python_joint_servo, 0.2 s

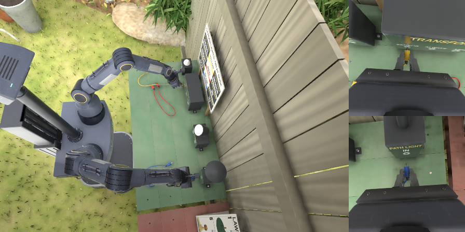R joints 8 46 -5 85 -22 17 0, 644 -300 52, 50 2 -86, 5 -100 0, 14. L joints -8 50 -35 85 39 19 -44, 639 328 53, 50 2 -87, 5 -100 0, 14. Torso joints 522. Base. Camera 471 -425 1315, 8 38 -92, 100 -9 5
right.servo_j([0.147, 0.809, -0.092, 1.478, -0.392, 0.291, 0.006])
right.gripper.move(0.014)
left.servo_j([-0.135, 0.880, -0.608, 1.475, 0.679, 0.336, -0.771])
left.gripper.move(0.014)
torso.move(0.522)
base.move(0.000, 0.000, 0.000)

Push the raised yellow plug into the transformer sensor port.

right.gripper.move(0.000)
left.servo_j([-0.133, 0.889, -0.612, 1.458, 0.678, 0.347, -0.766])
left.gripper.move(0.000)
